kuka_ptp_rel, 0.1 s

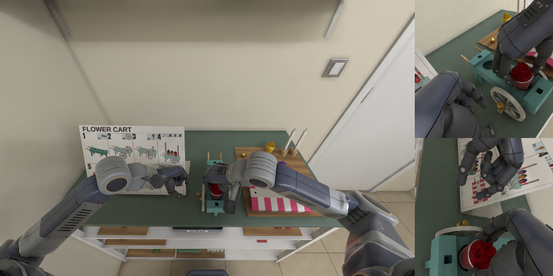R joints 41 61 -82 122 54 -77 15, 389 -31 120, 8 -5 -100, 54 84 0, 37, tips 16 17 125, 23 70 125, 6 69 125, -10 43 56, -22 42 51. L joints 66 55 -82 126 65 -72 35, 374 81 137, -18 -36 -91, -90 43 0, 14, tips 15 -26 124, 15 -68 126, 7 -44 74, -10 -40 66, -22 -40 59. Torso joints 539. Base. Head 0 41. Camera 117 0 608, 75 0 -66, 0 -100 0

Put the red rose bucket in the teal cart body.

R: PTP_REL {A1 0.49, A2 -0.44, A3 -0.53, A4 -0.03, A5 -0.39, A6 0.35, A7 -0.39}
R: GRIP(22.3)
L: GRIP(14.6)
